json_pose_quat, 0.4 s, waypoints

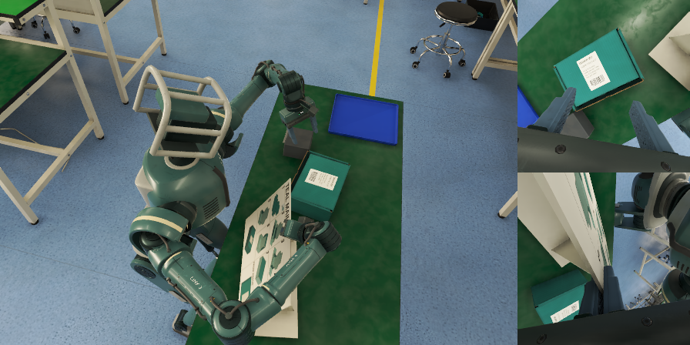R 363 -59 255, -52 41 -75, -85 -19 49, 3. L 346 280 341, 34 0 -94, -72 -64 -26, 70. Base. Camera 416 -666 1215, -15 64 -76, 96 26 3
{"right": {"position": [0.363, -0.059, 0.255], "rotation": [0.028, 0.686, -0.636, -0.351], "gripper": 0.003}, "left": {"position": [0.346, 0.280, 0.341], "rotation": [0.074, -0.892, 0.417, -0.156], "gripper": 0.070}, "base": [0.000, 0.000, 0.000]}

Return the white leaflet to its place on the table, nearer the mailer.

{"right": {"position": [0.363, -0.059, 0.244], "rotation": [0.031, 0.686, -0.639, -0.347], "gripper": 0.035}}
